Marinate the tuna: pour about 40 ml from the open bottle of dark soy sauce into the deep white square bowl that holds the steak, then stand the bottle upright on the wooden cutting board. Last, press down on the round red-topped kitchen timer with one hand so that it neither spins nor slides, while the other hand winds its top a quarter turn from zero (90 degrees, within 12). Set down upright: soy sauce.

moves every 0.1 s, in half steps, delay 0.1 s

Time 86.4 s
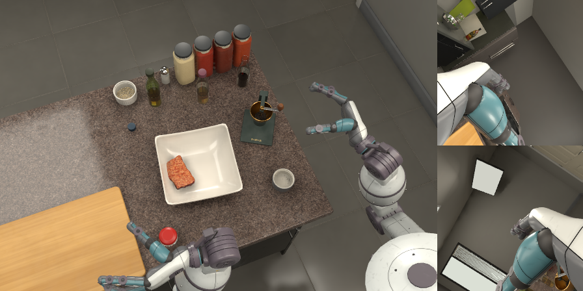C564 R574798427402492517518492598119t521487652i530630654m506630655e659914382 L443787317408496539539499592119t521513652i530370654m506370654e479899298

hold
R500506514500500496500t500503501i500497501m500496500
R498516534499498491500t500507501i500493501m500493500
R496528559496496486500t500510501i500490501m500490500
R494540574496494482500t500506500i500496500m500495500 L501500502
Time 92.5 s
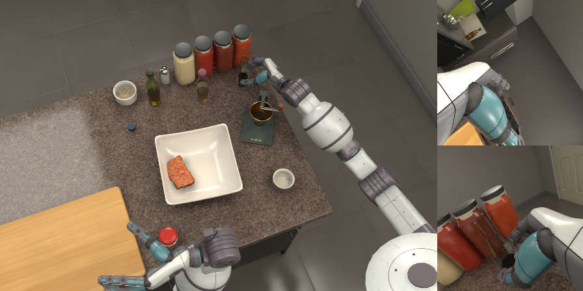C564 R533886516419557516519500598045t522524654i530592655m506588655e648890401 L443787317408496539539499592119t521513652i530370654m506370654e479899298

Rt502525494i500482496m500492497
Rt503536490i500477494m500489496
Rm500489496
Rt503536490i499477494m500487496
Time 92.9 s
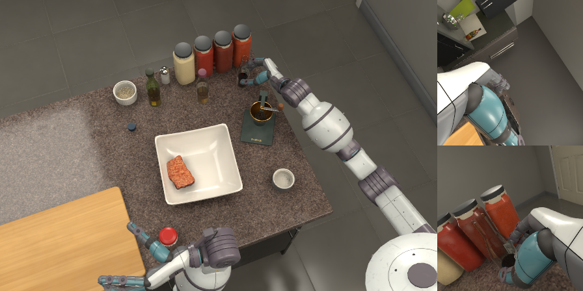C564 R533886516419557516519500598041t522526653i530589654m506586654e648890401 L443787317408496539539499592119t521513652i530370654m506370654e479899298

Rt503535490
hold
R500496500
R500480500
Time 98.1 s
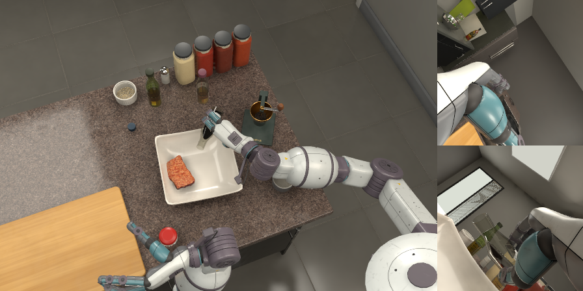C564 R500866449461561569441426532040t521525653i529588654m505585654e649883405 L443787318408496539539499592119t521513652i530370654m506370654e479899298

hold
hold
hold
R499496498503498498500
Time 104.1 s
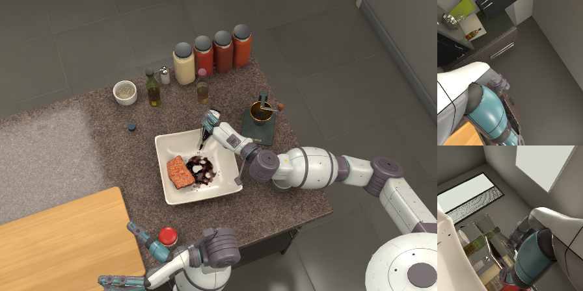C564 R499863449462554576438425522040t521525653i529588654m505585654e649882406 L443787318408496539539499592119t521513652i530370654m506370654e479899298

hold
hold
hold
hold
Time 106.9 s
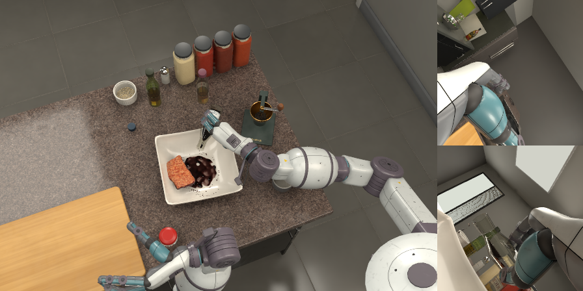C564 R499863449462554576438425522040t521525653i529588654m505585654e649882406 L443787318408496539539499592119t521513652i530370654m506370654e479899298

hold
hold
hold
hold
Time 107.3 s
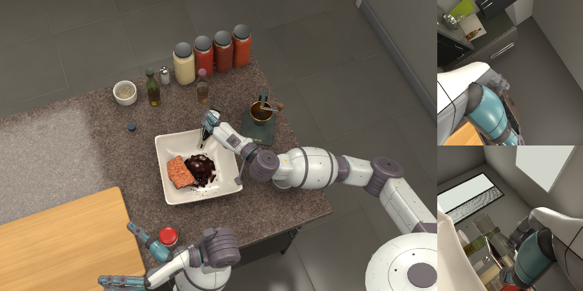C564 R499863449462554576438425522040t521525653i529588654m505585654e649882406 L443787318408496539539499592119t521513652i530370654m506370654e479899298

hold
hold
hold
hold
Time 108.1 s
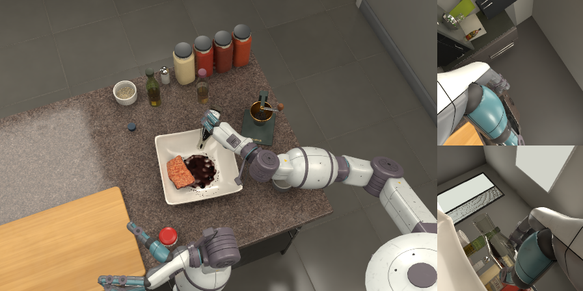C564 R499863449462554576438425522040t521525653i529588654m505585654e649882406 L443787318408496539539499592119t521513652i530370654m506370654e479899298

hold
hold
hold
hold
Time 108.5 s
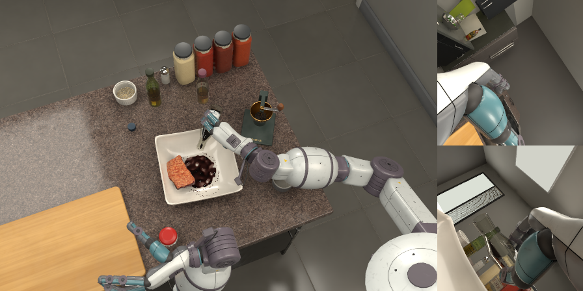C564 R499863449462554576438425522040t521525653i529588654m505585654e649882406 L443787318408496539539499592119t521513652i530370654m506370654e479899298

hold
hold
hold
hold
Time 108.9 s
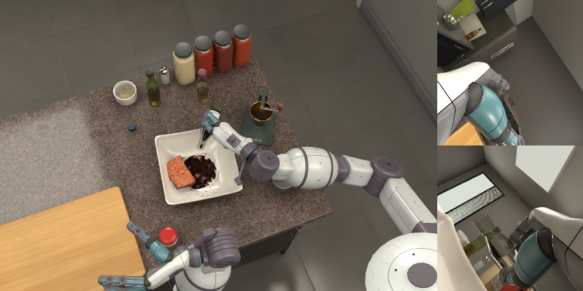C564 R499863449462554576438425522040t521525653i529588654m505585654e649882406 L443787318408496539539499592119t521513652i530370654m506370654e479899298

hold
hold
hold
R502498499502502499500
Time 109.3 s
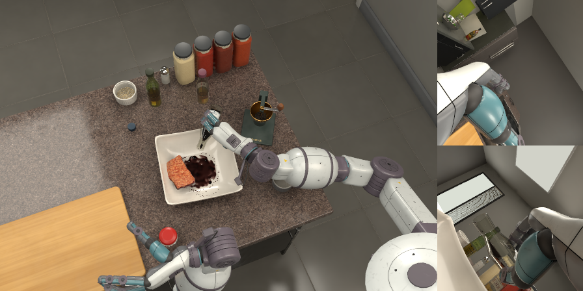C564 R499863449462554576438425522040t521525653i529588654m505585654e649882406 L443787318408496539539499592119t521513652i530370654m506370654e479899298

R502498496504506500500
hold
hold
R500498500
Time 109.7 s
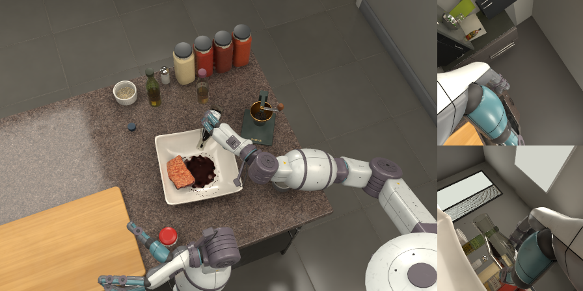C564 R499863449465552578438425523040t521525653i529588654m505585654e648882406 L443787317408496539539499592119t521513652i530370654m506370654e479899298

hold
hold
hold
hold
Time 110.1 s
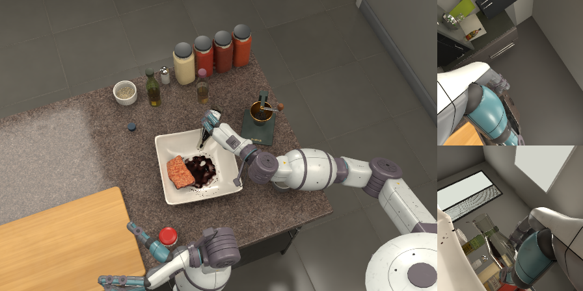C564 R499863449465552578438425523040t521525653i529588654m505585654e648882406 L443787317408496539539499592119t521513652i530370654m506370654e479899298

hold
hold
hold
hold
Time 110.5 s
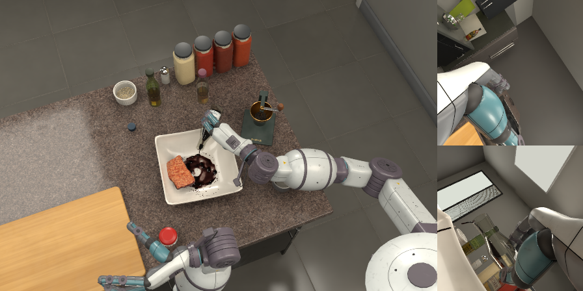C564 R499863449465552578438425523040t521525653i529588654m505585654e648882406 L443787317408496539539499592119t521513652i530370654m506370654e479899298

Rt504536489
hold
hold
hold
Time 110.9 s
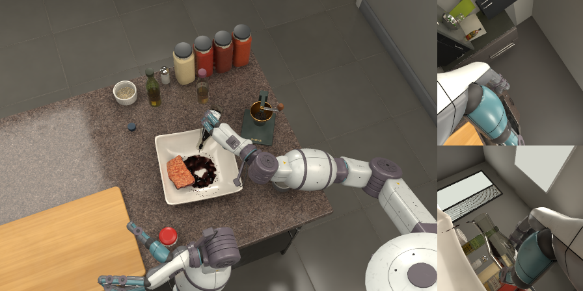C564 R499863449465552578438425523040t522526653i529588654m505585654e648882406 L443787317408496539539499592119t521513652i530370654m506370654e479899298

hold
hold
hold
hold
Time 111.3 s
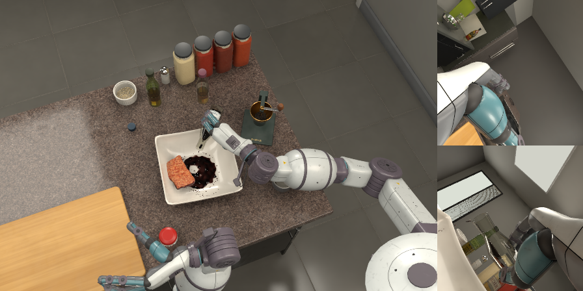C564 R499863449465552578438425523040t522526653i529588654m505585654e648882406 L443787317408496539539499592119t521513652i530370654m506370654e479899298

hold
hold
hold
hold
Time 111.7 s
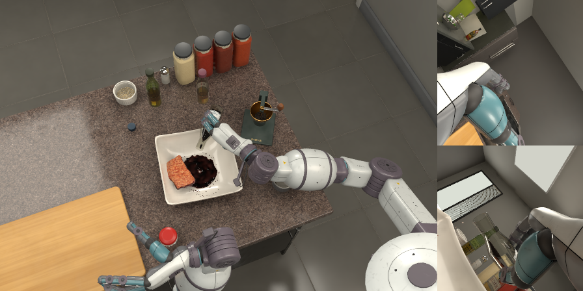C564 R499863449465552578438425523040t522526653i529588654m505585654e648882406 L443787317408496539539499592119t521513652i530370654m506370654e479899298

hold
hold
hold
Rt502536489m501489496
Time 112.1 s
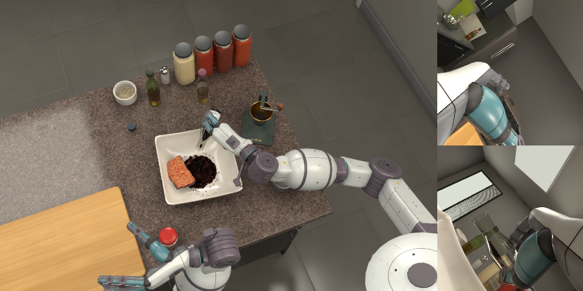C564 R499863449465552578438425523040t522526653i529588654m505585654e648882406 L443787317408496539539499592119t521513652i530370654m506370654e479899298

hold
hold
hold
hold
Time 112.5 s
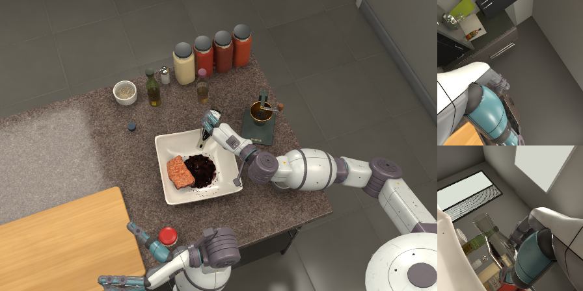C564 R499863449465552578438425523040t522526653i530588654m506585654e648882406 L443787317408496539539499592119t521513652i530370654m506370654e479899298

hold
hold
hold
hold
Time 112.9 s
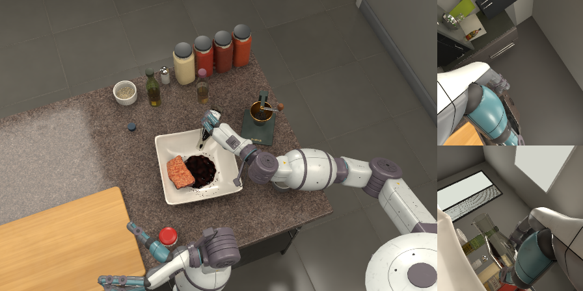C564 R499863449465552578438425523040t522526653i530588654m506585654e648882406 L443787317408496539539499592119t521513652i530370654m506370654e479899298

hold
hold
hold
hold
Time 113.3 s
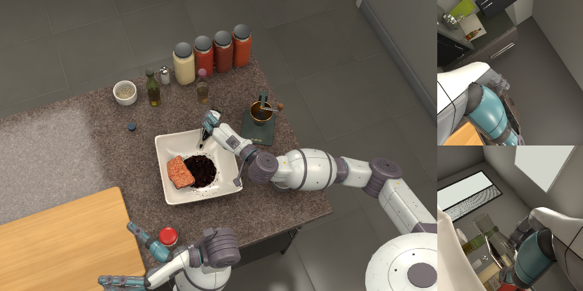C564 R499863449465552578438425523040t522526653i530588654m506585654e648882406 L443787317408496539539499592119t521513652i530370654m506370654e479899298

hold
hold
hold
hold
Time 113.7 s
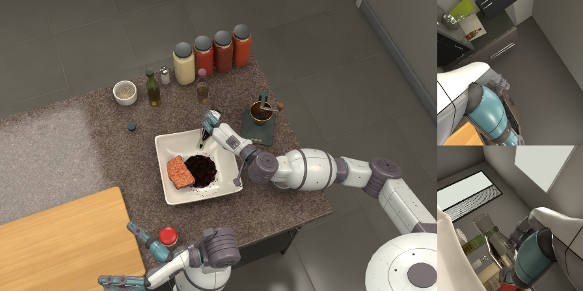C564 R499863449465552578438425523040t522526653i530588654m506585654e648882406 L443787317408496539539499592119t521513652i530370654m506370654e479899298

hold
hold
hold
hold
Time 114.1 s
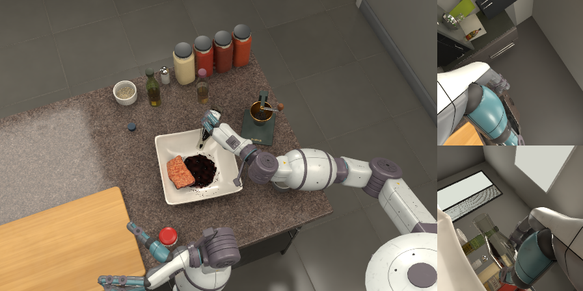C564 R499863449465552578438425523040t522526653i530588654m506585654e648882406 L443787317408496539539499592119t521513652i530370654m506370654e479899298

hold
hold
hold
hold
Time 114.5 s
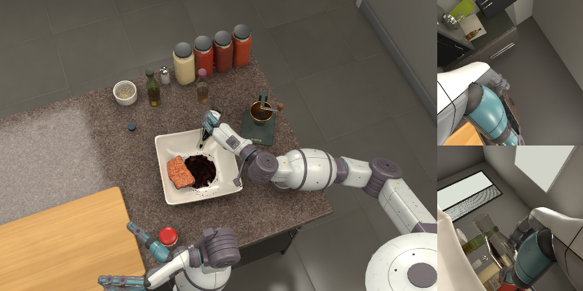C564 R499863449465552578438425523040t522526653i530588654m506585654e648882406 L443787317408496539539499592119t521513652i530370654m506370654e479899298

hold
hold
hold
hold
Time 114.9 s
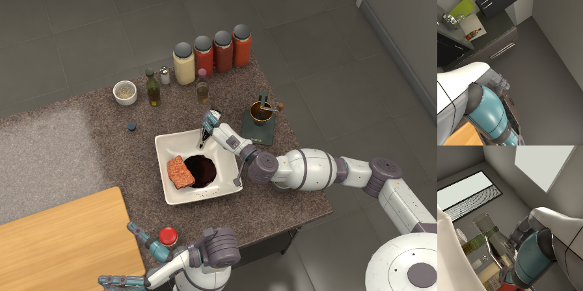C564 R499863449465552578438425523040t522526653i530588654m506585654e648882406 L443787317408496539539499592119t521513652i530370654m506370654e479899298

hold
hold
hold
hold
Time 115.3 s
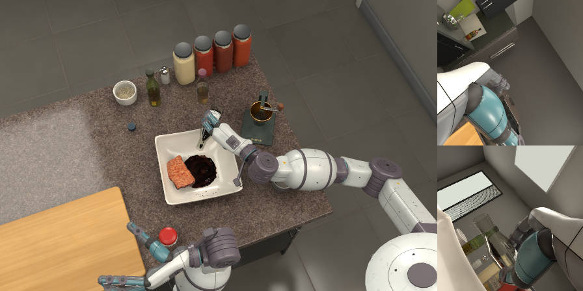C564 R499863449465552578438425523040t522526653i530588654m506585654e648882406 L443787317408496539539499592119t521513652i530370654m506370654e479899298

hold
hold
hold
hold
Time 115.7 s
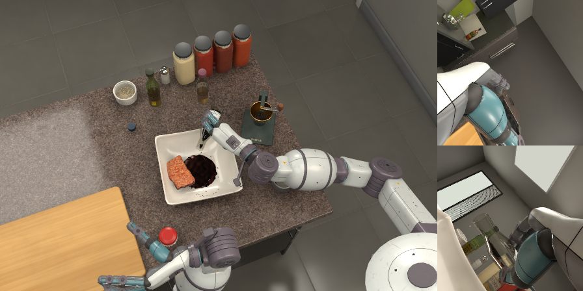C564 R499863449465552578438425523040t522526653i530588654m506585654e648882406 L443787317408496539539499592119t521513652i530370654m506370654e479899298

hold
hold
hold
hold
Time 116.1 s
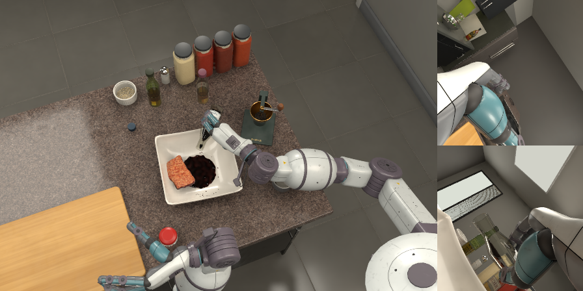C564 R499863449465552578438425523040t522526653i530588654m506585654e648882406 L443787317408496539539499592119t521513652i530370654m506370654e479899298

hold
hold
R500498500
R500496500502500499500
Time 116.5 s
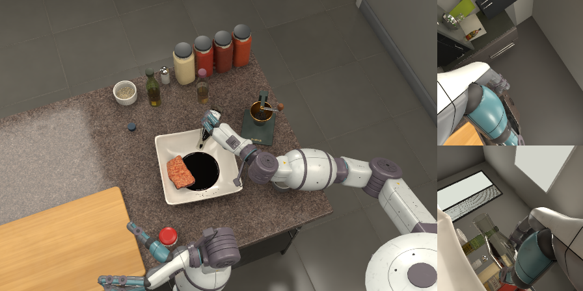C564 R499863449465552578438425523040t522526653i530588654m506585654e648882406 L443787317408496539539499592119t521513652i530370654m506370654e479899298

hold
hold
hold
hold
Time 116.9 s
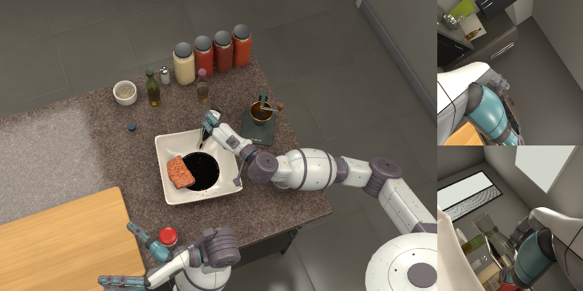C564 R499863449465552578438425522040t522526653i530588654m506585654e648882406 L443787317408496539539499592119t521513652i530370654m506370654e479899298

hold
hold
hold
hold
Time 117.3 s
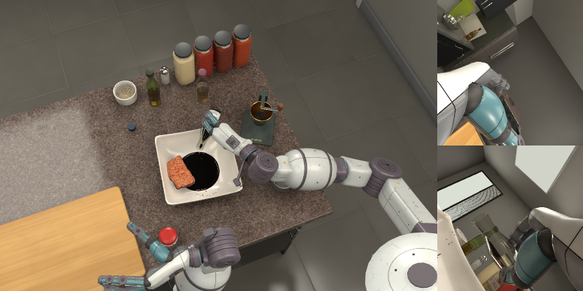C564 R499863449465552578438425522040t522526653i530588654m506585654e648882406 L443787318408496539539499592119t521513652i530370654m506370654e479899298

hold
hold
hold
hold
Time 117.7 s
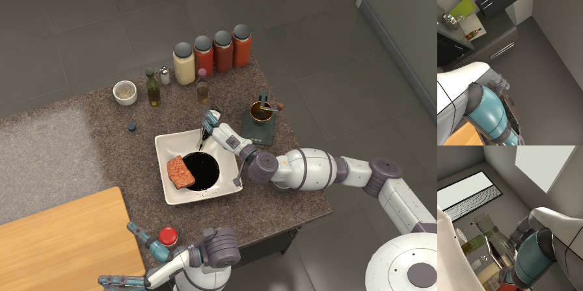C564 R499863449465552578438425522040t522526653i530588654m506585654e648882406 L443787318408496539539499592119t521513652i530370654m506370654e479899298

hold
hold
hold
hold
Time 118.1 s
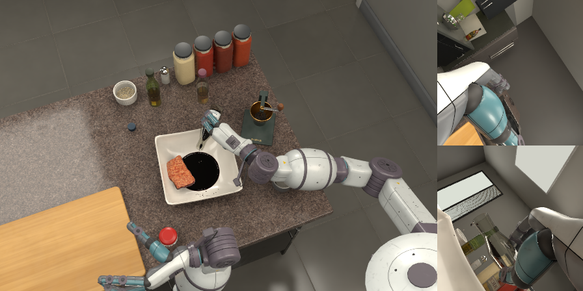C564 R499863449465552578438425522040t522526653i530588654m506585654e648882406 L443787318408496539539499592119t521513652i530370654m506370654e479899298

hold
hold
hold
hold
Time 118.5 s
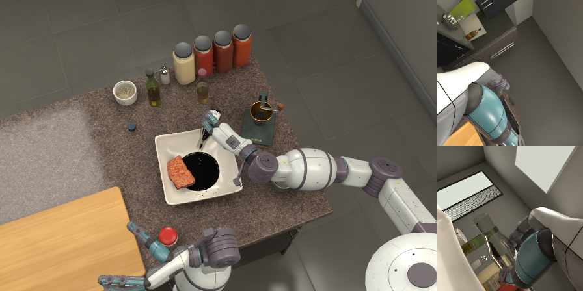C564 R499863449465552578438425522040t522526653i530588654m506585654e648882406 L443787318408496539539499592119t521513652i530370654m506370654e479899298

hold
hold
R499496498489500505500e495494503
R496492498478502509500
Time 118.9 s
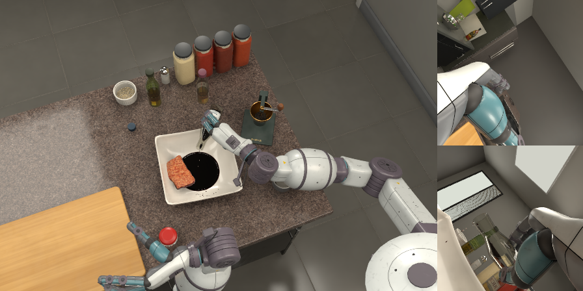C564 R499863449465552578438425522040t522526653i530588654m506585654e648882406 L443787318408496539539499592119t521513652i530370654m506370654e479899298

R491488494470500512500
R485490491465500512500
R475488487463498513500
R467490481461498513500e462496493
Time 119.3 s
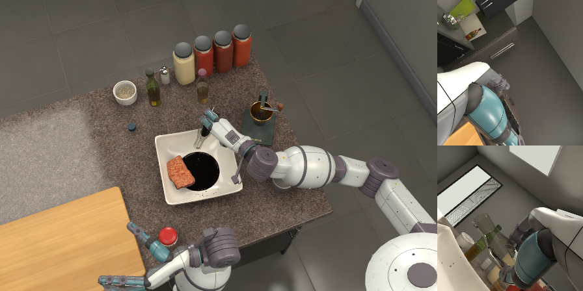C564 R497861447460565564444427539040t522526653i530588654m506585654e645882405 L443787317408496539539499592119t521513652i530370654m506370654e479899298

R454490472461496513500e453494492
R443488465463494513500e445494487
R429488457465492512500e432494481
R417486450465490512500e424492476
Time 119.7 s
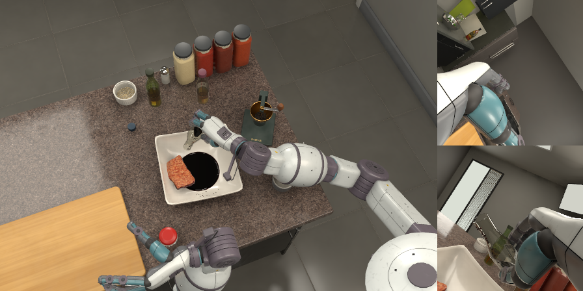C564 R486860440452576544449435556040t521526653i530588654m506585654e635881403 L443787318408496539539499592119t521513652i530370654m506370654e479899298

R410488445467490511500e420490474
R408488442470490509500e427470484
R406488440475490509500e441440504
R408490439476490508500e451416516
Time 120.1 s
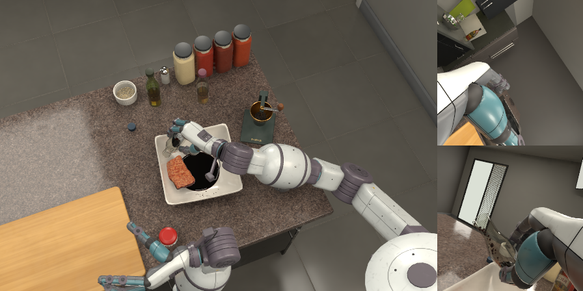C564 R467858428444580522448446566040t521526653i530588654m506585654e620878399 L443787318408496538539499592119t521513652i530370654m506370654e479899299

R412494437475490509500e454408517
R412494434473490510500e452408511
R413498432472492508500e450410503
R416502430469492507500e447414495
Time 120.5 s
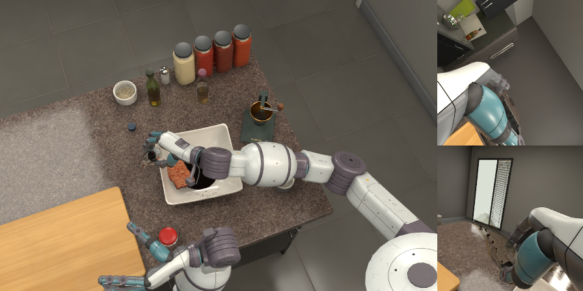C564 R448857414439579503446456572040t521526653i530588654m506585654e609861401 L443787317408496538539499592119t521513652i530370654m506370654e479899298

R421504426466492507500e448418488
R425508424466494507500e445424480
R430514418464496506500e446432474
R436520415463496504500e449440471
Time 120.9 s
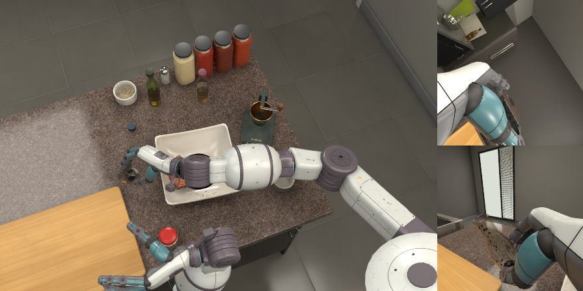C564 R432859398436575482444471578040t521526653i530588654m506585654e598844399 L443787318408496538538499592119t521513652i530370654m506370654e479899298

R443524420463498504500e453466466
R451532425465498505500e455500462
R459540434471498502500
R466546446475500501500
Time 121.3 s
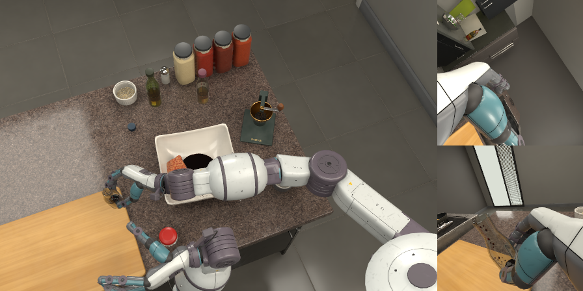C564 R420864380435566463443490582040t521526653i530588654m506585654e587837391 L443787317408496538539499592119t521513652i530370654m506370654e479899298

R474548462482500502500
R484550475488500503500
R492542486494500501500
R497536495e497518492
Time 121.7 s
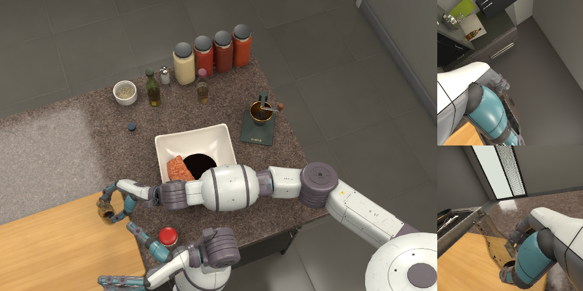C564 R415874372434560455443499582040t521526653i530588654m506585654e582845385 L443787317408496539539499592119t521513652i530370654m506370654e479899298

R499526498e498508497
R501520497
R502514499
R503512501
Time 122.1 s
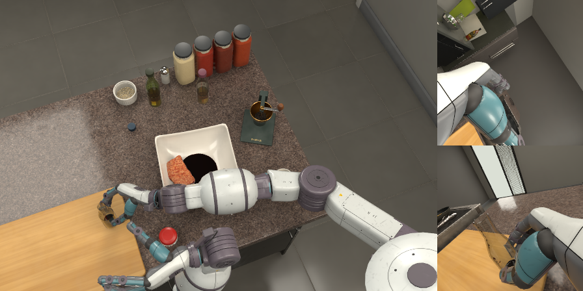C564 R415879372434560455443500582040t521526653i530588654m506585654e581848383 L443787317408496539539499592119t521513652i530370654m506370654e479899298

R501510502
R500508500
hold
hold
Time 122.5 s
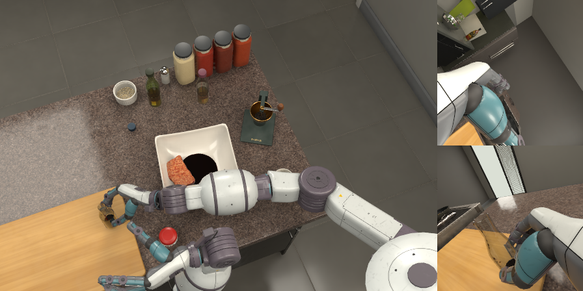C564 R415881372434560455443500582040t521526653i530588655m506586654e581850383 L443786317408496539539499592119t521513652i530370654m506370654e479899298

hold
hold
Rt502527493i499482495m501491497
R500500500t501509498i500494499m500497499
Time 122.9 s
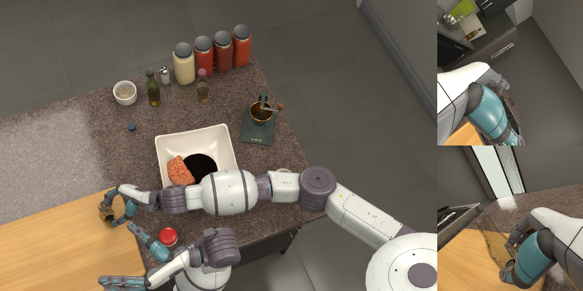C564 R415881372434560455443500582040t521526653i530588655m506586654e581850383 L443787317408496539539499592119t521513652i530370654m506370654e479899298

Rt500499500i500501500m500501500
hold
Ri500501500m500501500
Rt500500499m500501500
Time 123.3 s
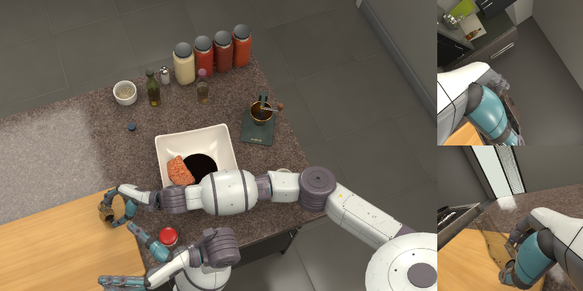C564 R415881372434560455443500582045t521523653i530590655m506587654e581850383 L443787317408496539539499592119t521513652i530370654m506370654e479899298

Rt500498500i500503500m500503500
Rt500495500i500507500m500508500
Rt500492500i500510500m500511500
Rt500492500i500510500m500511500
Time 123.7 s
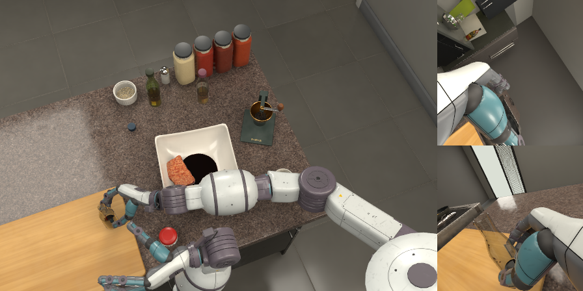C564 R415881372434560455443500582053t521521653i530595655m506593655e581850383 L443787317408496539539499592119t521513652i530370654m506370654e479899298

Rt500491500i500510500m500511500
Rt500492500i500508500m500509500
Ri500504500
hold
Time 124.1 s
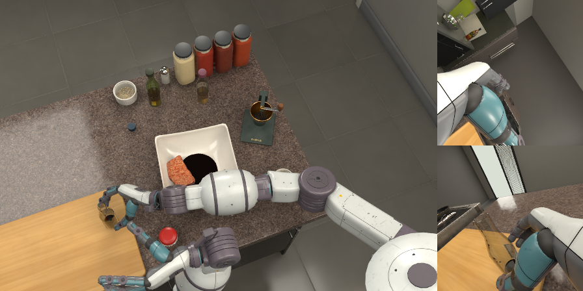C564 R415881372434560455443500582076t521510653i530607655m506606655e581850383 L443787317408496539539499592119t521513652i530370654m506370654e479899298

L500502500t500499501i500501501m500502500
L498516504t500495501i500505501m500505500e525526510
L496534509499500503500t500492501i500508501m500508500e557554519
L496552517499498503500t500489501i500509500m500510500e587578526
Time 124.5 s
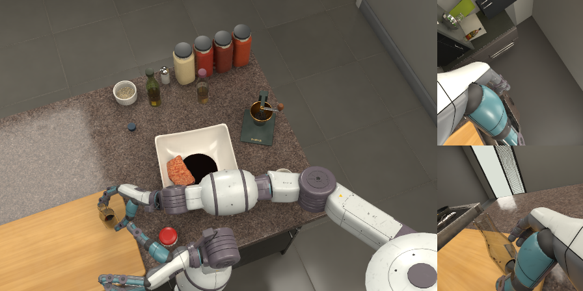C564 R415881372434560455443500582078t521509653i530607655m506607655e581850383 L443788318408496539539500592116t521511652i530376655m506373654e480900299

R502498503 L494562518500498504500t500489501i500505499m500511500e589578506
R516486511 L495570519500498504500i500503498m500511500e576574474
R534470521500498500500 L495576519498498504500t500496499i500504499m500505500e564568448
R552452531503494498500 L500580523t500498498i500502499m500505500e560560441
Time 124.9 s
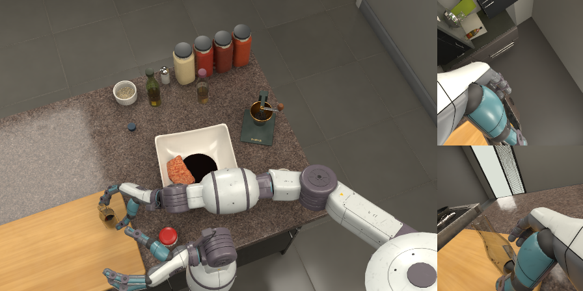C564 R417879373434560455443500582078t521509653i530607655m506607655e582850384 L441801321408494538538501593092t522498655i530384655m506387654e497915300

R564444535506488494500 L506582525t500500499i500504500e561554443
R568444531510480489500 L509582525497500499500t500497500i500503500e560550449
R565450521515474486500 L510580524496500498500t500497500i500503500e556542454
R551462506517470482500 L513578525497502495500t500487501i500508501m500504500e556536461
